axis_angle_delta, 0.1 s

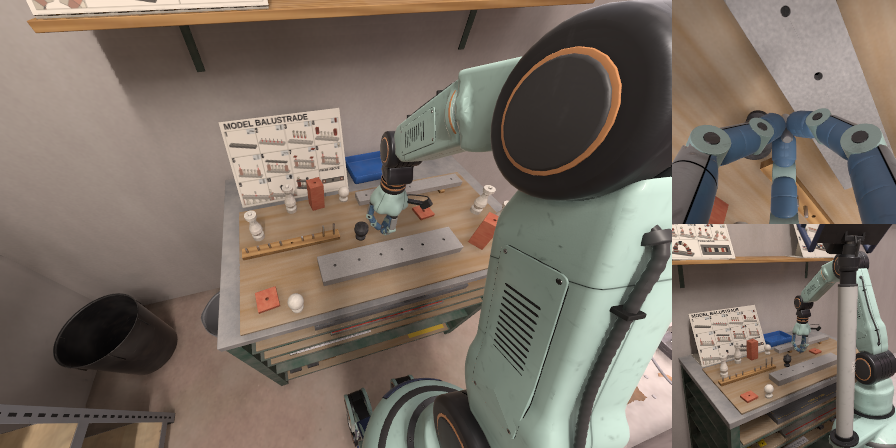R 429 -41 127, 0 1 -100, -52 86 0, 3, tips 0 -8 147, 10 5 146, -8 5 146. Base. Head -14 50. Camera 47 191 646, 62 -16 -77, -24 -97 0

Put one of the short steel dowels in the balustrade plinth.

position: -1.1 -4.7 -0.1; rotation: -0.97 0.26 -0.03 0.5; gripper: 0.0; thumb: 0.0 0.7 -0.4; index: -1.1 -0.7 -0.7; middle: 1.0 -0.5 -0.6
base: 0.0 0.0 0.0
head: 0.0 0.1
